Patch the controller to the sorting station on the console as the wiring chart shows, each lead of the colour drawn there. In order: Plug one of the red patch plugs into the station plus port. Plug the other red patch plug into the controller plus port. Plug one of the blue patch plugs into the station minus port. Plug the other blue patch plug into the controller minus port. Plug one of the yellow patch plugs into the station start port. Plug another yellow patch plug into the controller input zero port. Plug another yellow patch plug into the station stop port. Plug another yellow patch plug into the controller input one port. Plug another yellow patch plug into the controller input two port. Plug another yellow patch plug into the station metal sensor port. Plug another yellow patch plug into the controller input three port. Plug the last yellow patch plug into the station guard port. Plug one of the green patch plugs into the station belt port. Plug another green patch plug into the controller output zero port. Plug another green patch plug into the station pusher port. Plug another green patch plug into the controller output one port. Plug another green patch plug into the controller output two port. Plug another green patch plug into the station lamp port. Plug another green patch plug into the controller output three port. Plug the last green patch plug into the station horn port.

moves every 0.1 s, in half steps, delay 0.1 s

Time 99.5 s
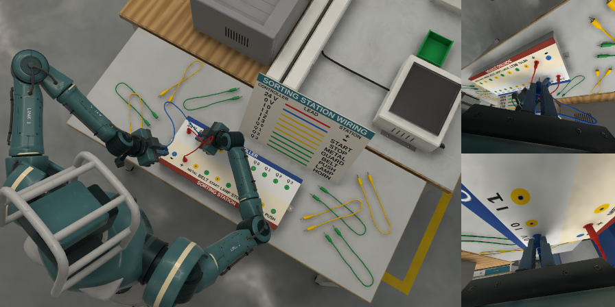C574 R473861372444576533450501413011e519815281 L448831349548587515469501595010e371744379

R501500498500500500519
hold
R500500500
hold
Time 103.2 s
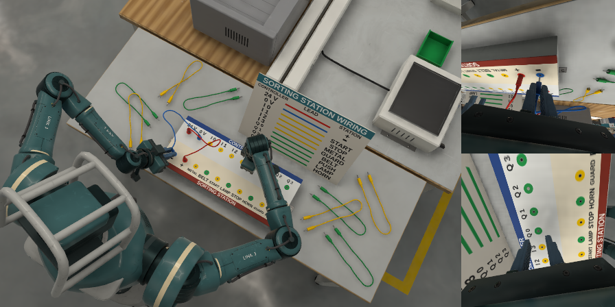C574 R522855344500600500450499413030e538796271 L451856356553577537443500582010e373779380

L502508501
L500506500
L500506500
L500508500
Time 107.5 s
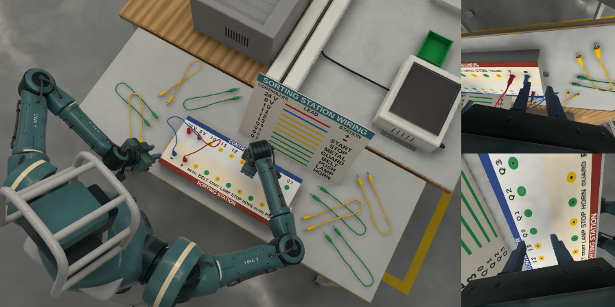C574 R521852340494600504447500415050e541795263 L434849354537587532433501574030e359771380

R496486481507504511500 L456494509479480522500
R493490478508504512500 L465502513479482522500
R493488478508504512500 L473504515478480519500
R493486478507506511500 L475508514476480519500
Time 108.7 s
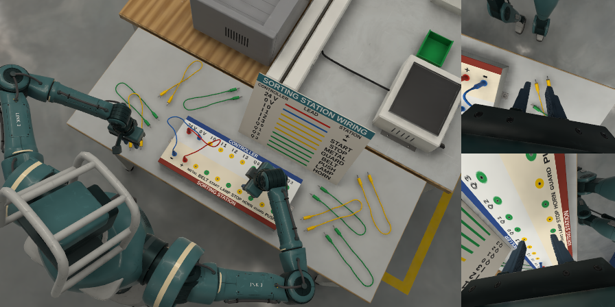C574 R518843326472594522439500421050e544789240 L415850362496599487408502540030e350765378

R495486479509504510500 L481506510475480510500
R495486479509504510500 L484508509474482507500
R495486479507504509500 L488512510476482506500
R493484478507504509500 L490516509476484506500
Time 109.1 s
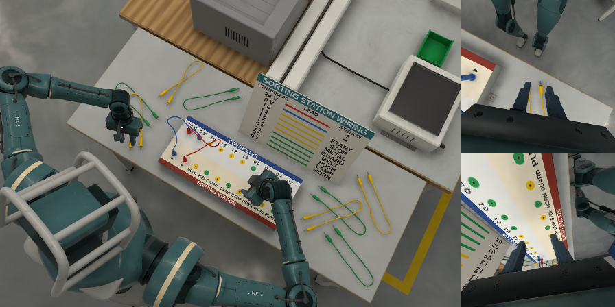C574 R517840322466590529436501423050e544784231 L411852364493594467403502526030e348767378

R493484478508506512500 L495518509476484506500
R494484481508506512500 L495518507479484505500
R496486481509504510500 L496520505480482503500
R496486481508504507500 L495520507478482502500
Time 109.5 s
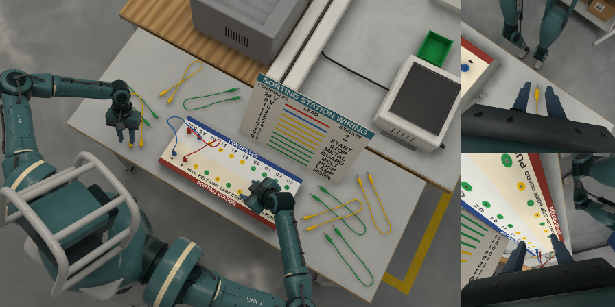C574 R516837317461585536433500426050e544779224 L410856366495587450401501513030e349771378

R496488483508504507500 L495520507478484502500
R496490483505502508500 L496518505478484500500
R499492487504502506500 L498518506478482500500
R500492489505502504500 L499518508478482500500
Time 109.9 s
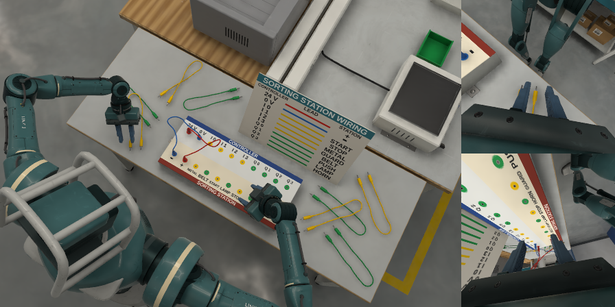C574 R515834313457580541431500428050e542773218 L409860368501577436400502500030e350777377

R498494493504502506500 L497518507481486499500
R498496493502502505500 L495514507484488498500
R498498495 L499510504487490499500
R499498497502500501500 L499506502494494500500
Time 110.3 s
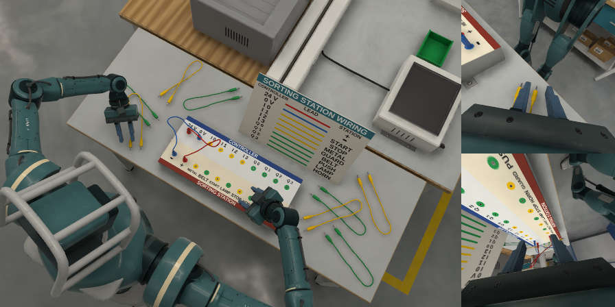C574 R515833311455577544430499429050e541770215 L408864369510566426401501488030e351783377

L499502502497498501500
L499500502
L500500500500500500500
R500500500
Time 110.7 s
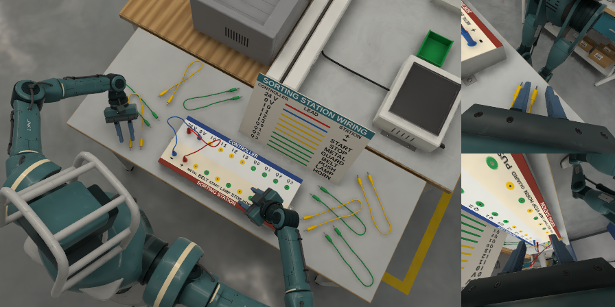C574 R515832311454577545430500429050e541769215 L408864370512564424401501485030e352784376

L500502500
L500512500500504500500
L501522503500508500500
L502532501500514500500e535514503
L501536498500516500500
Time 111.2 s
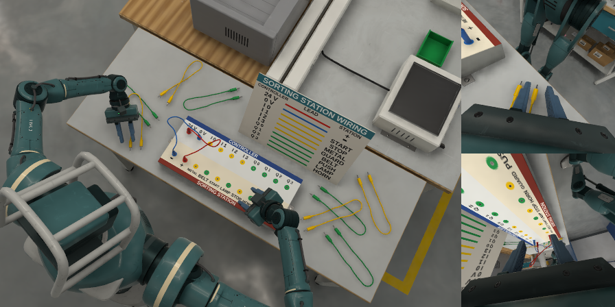C574 R515832311454577545430500429050e541769215 L408867370510564424401501488030e354786376

L500534500500512500500
L500530500500508500500
L499522502
L499514502
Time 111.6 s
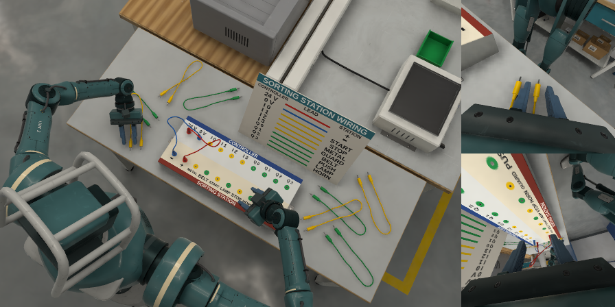C574 R515832311454577545430500429050e541769214 L408875370502564423400501498030e362791376

hold
hold
hold
L500504500502500501470
R500500500
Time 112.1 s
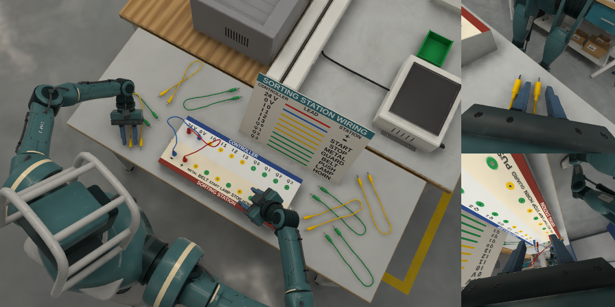C574 R515832311454577545430500429050e541769214 L408875370502563423400501498030e362792376

L500502500
L498502499500500500500
hold
hold
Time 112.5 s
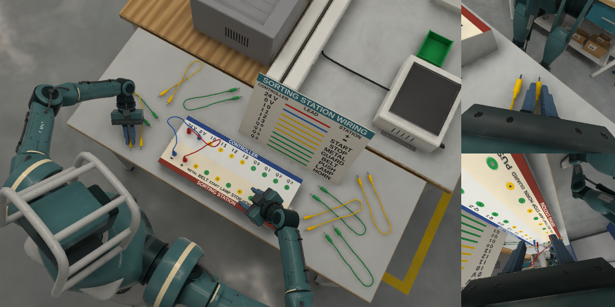C574 R515832311454577545430500429050e541769214 L409875370503564423400501498010e362791376

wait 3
L498500499
L496496499
L498486499502500501500
L501476503504500500500
L500468504506500500500
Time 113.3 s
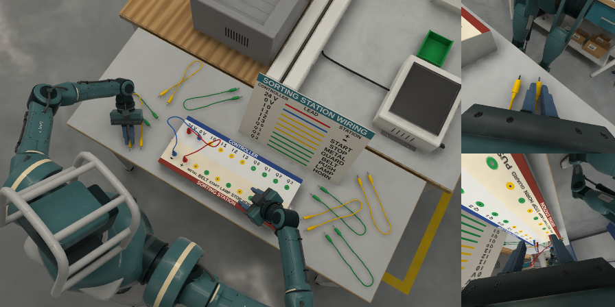C574 R515832311454577545430500429050e541769214 L408873370502565424400501498010e360789377

L500462506506502500500
L500452511509502499500
L499446515511502500500e476454506
L497442518513502499500e476450506
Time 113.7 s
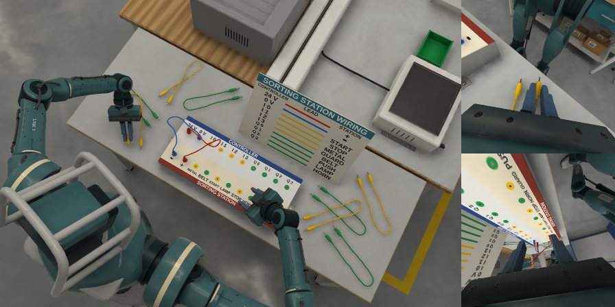C574 R515832311454577545430500429050e541769214 L408864372502570428400501499010e355781378

L499440521513504499500
L498438523515504501500
L500436523515504501500
L498436523515504499500
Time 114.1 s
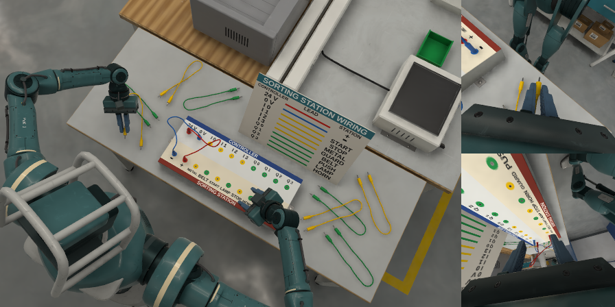C574 R515832311454577545430500429050e541769214 L408853376500576435400501501010e351774378

L498438523515504499500
L498438523515504499500
L500436523515506499500e487460495
L500436522515506499500e487462495
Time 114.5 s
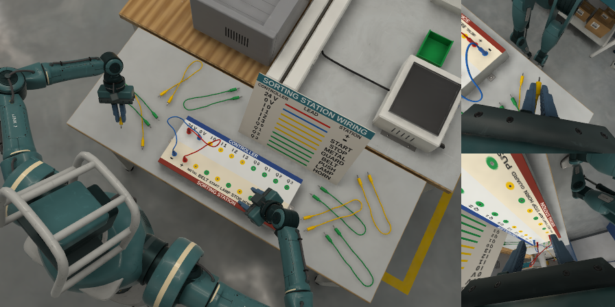C574 R515832311454577545430500429050e541769214 L407839381499583445400501504010e346766377

L501438520516504497500e486466492
L500442517516506497500
L501444515515508499500
L501446513518508498500
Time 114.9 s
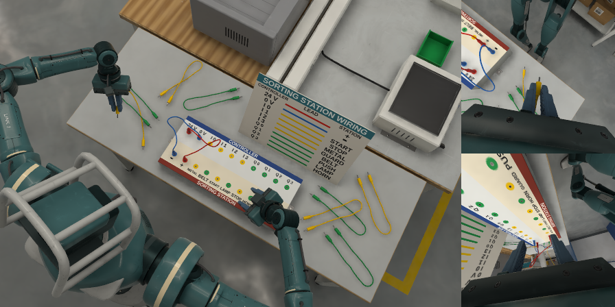C574 R515833311454577545430500429050e541770214 L407825385498590456400502508010e343758376

L500448511519508496500
L500450511519510496500
L500454511518510498500
L501456509518510498500
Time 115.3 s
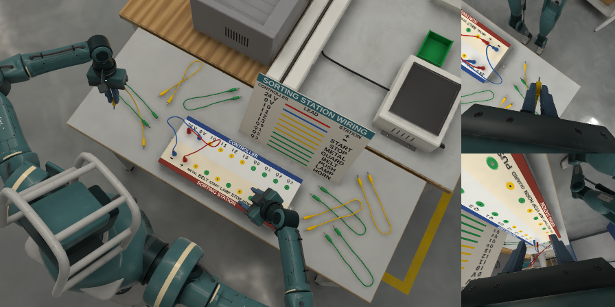C574 R515832311454577545430500429050e541770214 L407812388497595470401502516010e340752374

L502456507519510496500
L502454507519510494500e488476491
L502454507517512496500
L502456507517512496500
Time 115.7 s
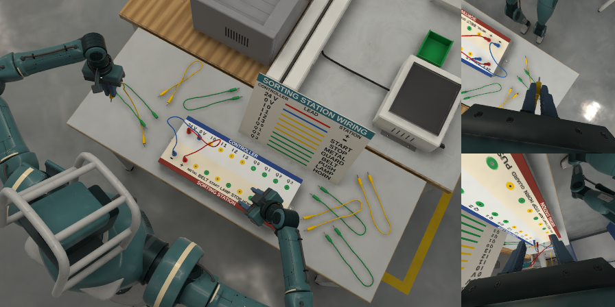C574 R515832311454577545430500429050e541769214 L407803389498598482403502523010e338749372

L502456507519510494500
L503456508519510494500
L504456506517510494500
L504454506517510494500
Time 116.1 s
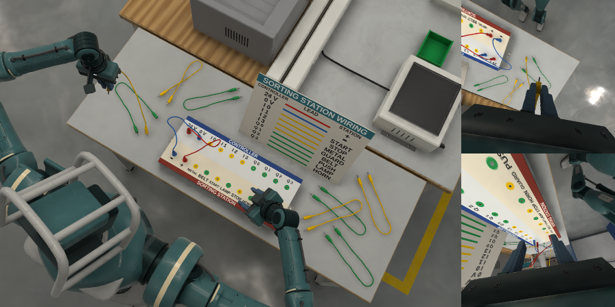C574 R515832311454577545430500429050e541769214 L408794391500600496405501531010e336746370

L502456505517510494500
L503456503515512493500
L501456503515510493500e487484489
L502454501515510493500
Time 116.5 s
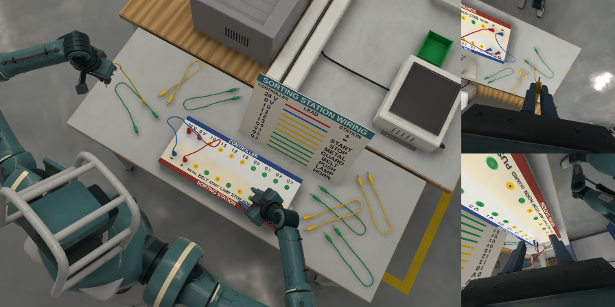C574 R515832311454577545430500429050e541769214 L409783392506599510408501540010e333743368

L503454499514510492500
L503456499513510494500
L501456496513508494500
L500454494511508493500
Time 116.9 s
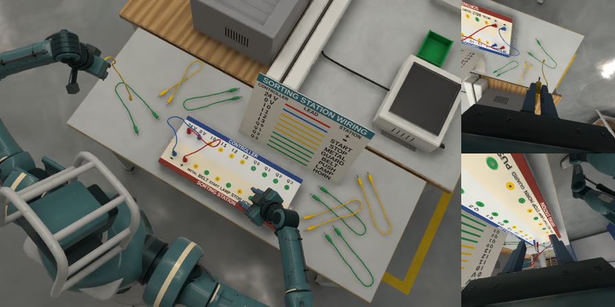C574 R515832311454577545430500429050e541769215 L409774391511598519411501546010e332741366

L501454492511508493500
L501456492511508493500
L501456492511508493500
L500460494509508493500
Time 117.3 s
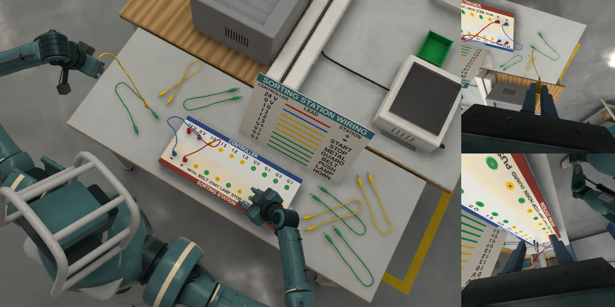C574 R515832311454577545430500429050e541769215 L409764390517595527414501551010e330739364

L500464494509508493500
L501470496508506495500e493490489
L501476496508504497500
L501484496
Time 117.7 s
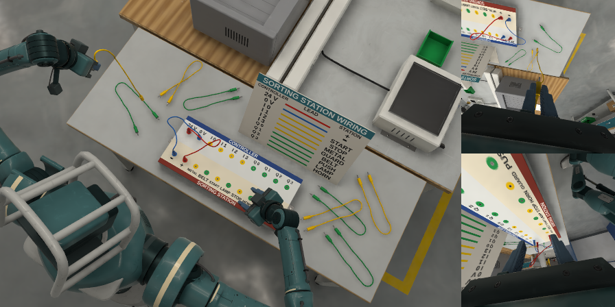C574 R515832311454577545430500429050e541769214 L409756388523592532417501556010e328738363

L503490499503502499500
hold
hold
hold
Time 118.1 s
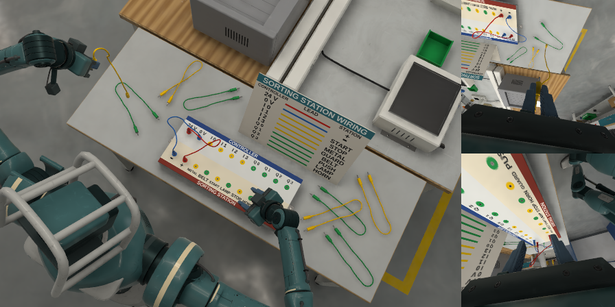C574 R515832311454577545430500429050e541769214 L410754388525591534418501557010e328737362

hold
hold
hold
hold
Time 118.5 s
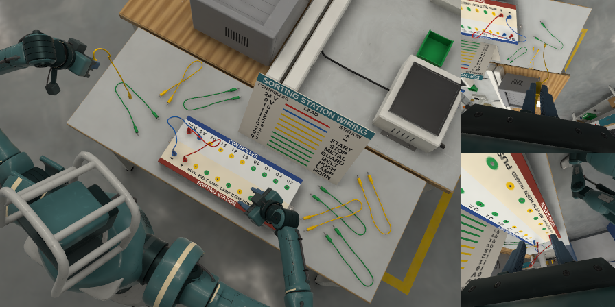C574 R515832311454577545430500429050e541769214 L410754388525591534418501557010e328737362

hold
hold
hold
hold
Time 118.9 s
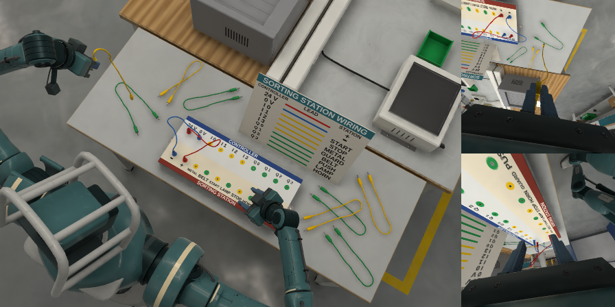C574 R515832311454577545430500429050e541769214 L410754388525591534418501557010e328737362

hold
hold
hold
hold
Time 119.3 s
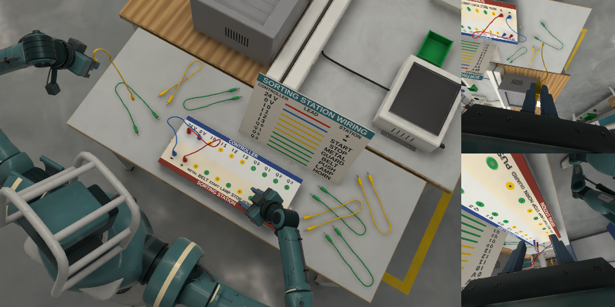C574 R515832311454577545430500429050e541769214 L410754388525591534418501557010e328737362

hold
hold
hold
hold
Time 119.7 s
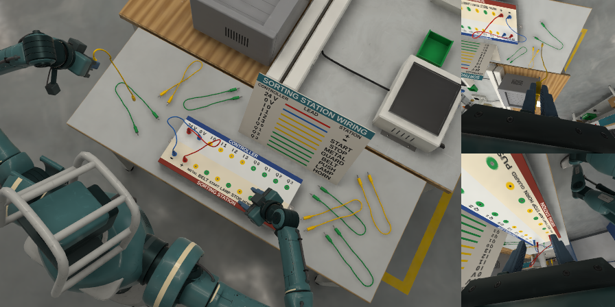C574 R515832311454577545430500429050e541769214 L410754388525591534418501557010e328737362

hold
hold
hold
hold
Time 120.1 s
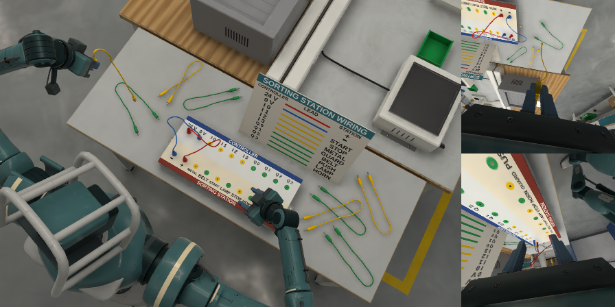C574 R515832311454577545430500429050e541769214 L410754388525591534418501557010e328737362

hold
hold
hold
hold
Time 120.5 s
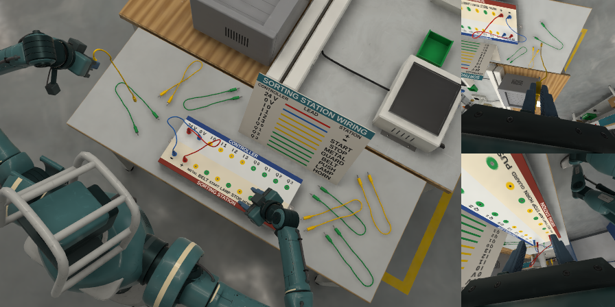C574 R515832311454577545430500429050e541769214 L410754388525591534418501557010e328737362

hold
hold
hold
hold
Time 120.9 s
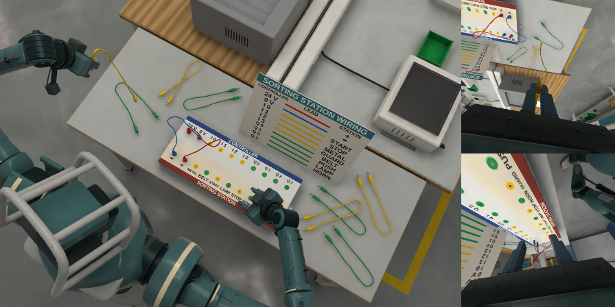C574 R515832311454577545430500429050e541769214 L410754388525591534418501557010e328737362

hold
L501500498
L501500496
L502500494500502500500
L503500493
L505498487500502500500
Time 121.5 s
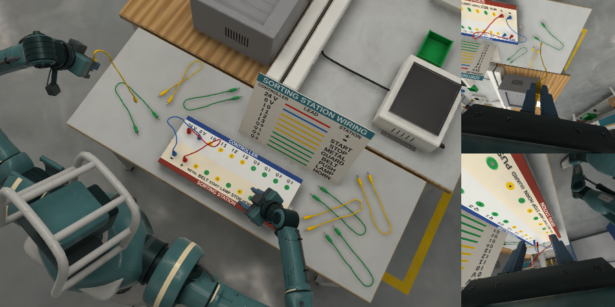C574 R515832311454577545430500429050e541769214 L410754387525591534418501558010e328737362

L506498483
L506498479501502498500
L508500473501504498500
L512500468501504498500
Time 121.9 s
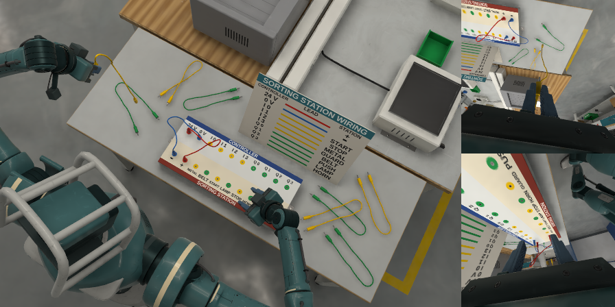C574 R515832311454577545430500429050e541769214 L411753383526590534419501559010e329736362

L518500464501504498500
L522500459503506499500
L524500453503506499500
L527500450501506498500
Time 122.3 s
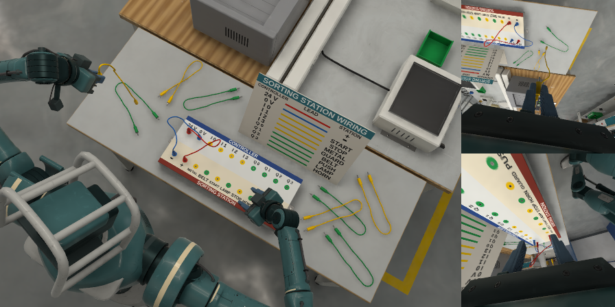C574 R515832311454577545430500429050e541769214 L415753376528590534421501562010e330734362

L532500448501506498500
L540500447501506498500e532466499
L545502444501508498500e537462499
L549502444501508498500e545462500
